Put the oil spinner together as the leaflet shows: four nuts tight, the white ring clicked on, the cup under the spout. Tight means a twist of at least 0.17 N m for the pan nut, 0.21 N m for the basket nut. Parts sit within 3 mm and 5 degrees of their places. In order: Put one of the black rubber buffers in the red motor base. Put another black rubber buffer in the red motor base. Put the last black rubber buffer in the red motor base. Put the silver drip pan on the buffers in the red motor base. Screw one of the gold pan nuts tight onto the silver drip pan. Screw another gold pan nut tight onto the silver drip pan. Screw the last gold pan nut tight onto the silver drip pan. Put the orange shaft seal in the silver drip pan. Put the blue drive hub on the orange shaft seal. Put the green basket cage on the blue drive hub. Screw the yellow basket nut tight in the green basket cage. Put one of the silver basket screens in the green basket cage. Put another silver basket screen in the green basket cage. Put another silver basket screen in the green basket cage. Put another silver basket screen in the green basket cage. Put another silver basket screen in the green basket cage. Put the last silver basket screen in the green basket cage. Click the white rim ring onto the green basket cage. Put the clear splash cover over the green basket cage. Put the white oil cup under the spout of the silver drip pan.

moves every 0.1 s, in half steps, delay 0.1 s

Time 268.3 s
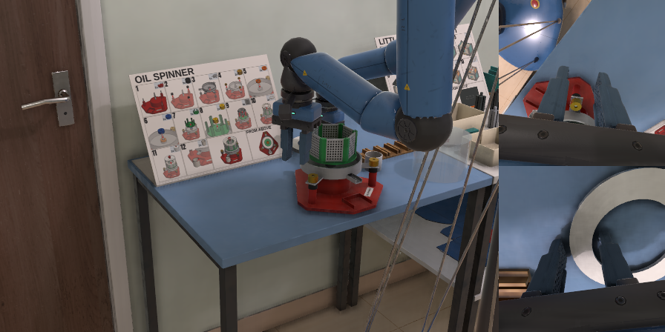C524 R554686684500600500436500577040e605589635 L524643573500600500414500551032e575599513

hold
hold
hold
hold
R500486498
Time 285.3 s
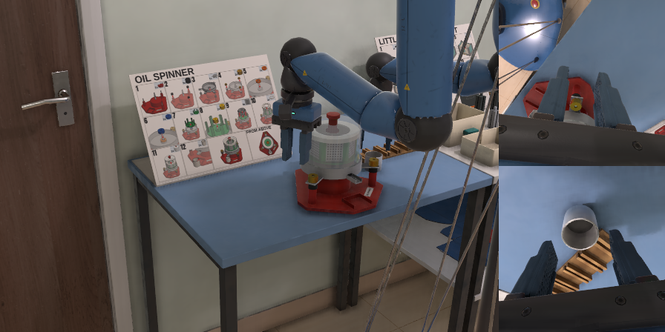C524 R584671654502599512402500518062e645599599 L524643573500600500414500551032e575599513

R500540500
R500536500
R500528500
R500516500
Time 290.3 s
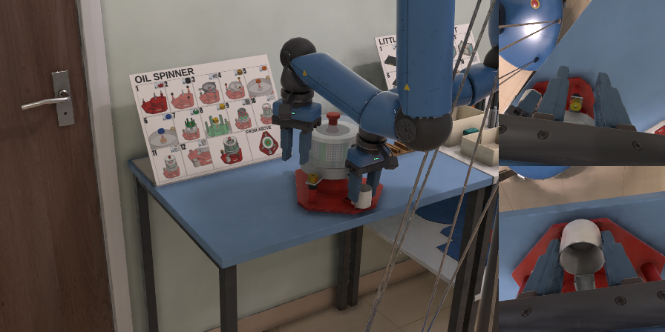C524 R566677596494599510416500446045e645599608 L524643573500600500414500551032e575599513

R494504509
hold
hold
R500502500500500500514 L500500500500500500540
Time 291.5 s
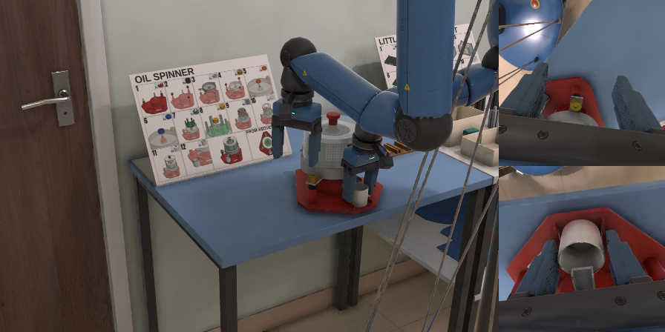C524 R564678599494599510416500446055e644599607 L524643573500600500414500551083e575599513

hold
R500496500
R500484500
R500470500
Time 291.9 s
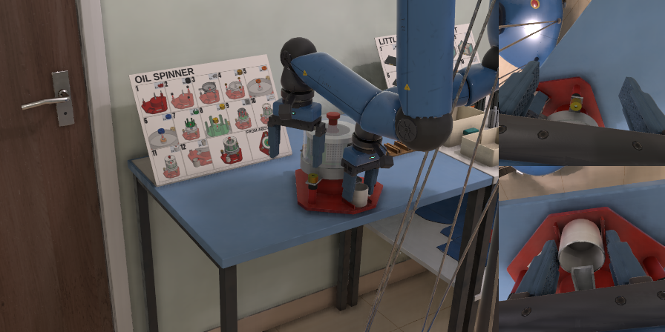C524 R564678599494599510416500446055e644599607 L524643573500600500414500551094e575599513

R500452500
R500438500
R503436495
R508438488500500500539
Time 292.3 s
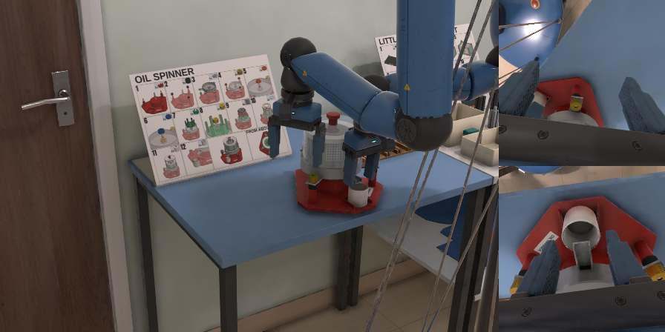C524 R565665598493599510416500446055e647599608 L524643573500600500414500551094e575599513

R515440475
R521442461
R519456464
R515470475
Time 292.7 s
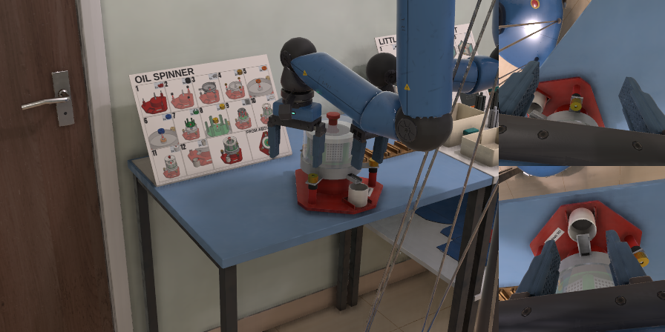C524 R568653592493599510416499446058e648599609 L524643573500600500414500551094e575599513

R507486486
hold
hold
hold
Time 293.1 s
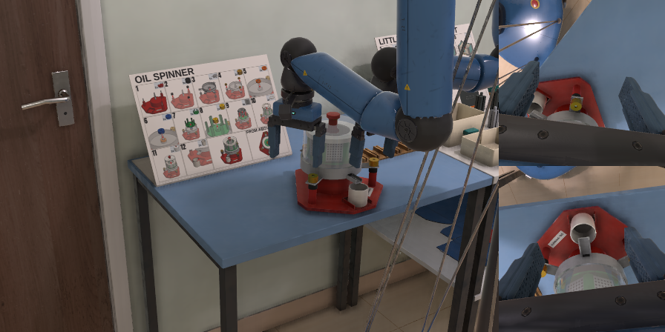C524 R569651590493599510416500446094e649599610 L524643573500600500414500551094e575599513

hold
hold
hold
hold
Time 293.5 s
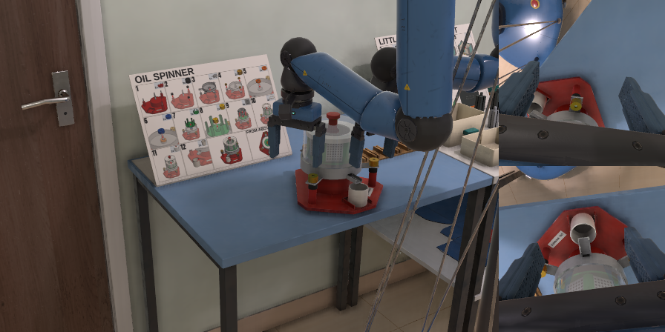C524 R569651590493599510416500446094e648599610 L524643573500600500414500551094e575599513

hold
hold
hold
hold
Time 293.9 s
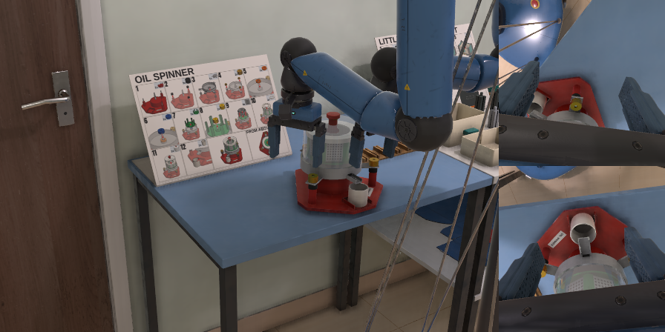C524 R569651590493599510416500446094e648599610 L524643573500600500414500551094e575599513

done
